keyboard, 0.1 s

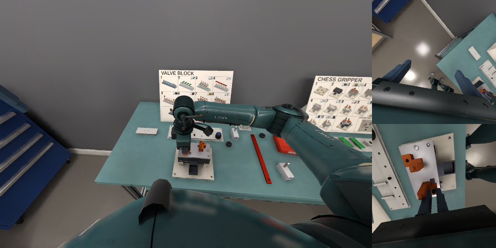R -7 437 293, 0 100 0, -3 0 -100, 13. L -460 187 217, -13 97 22, 87 0 50, 110. Base. Head -10 45. Camera 1396, 0 71 71, 100 0 0

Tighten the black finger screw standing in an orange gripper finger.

R> d1 w1 q7 z11
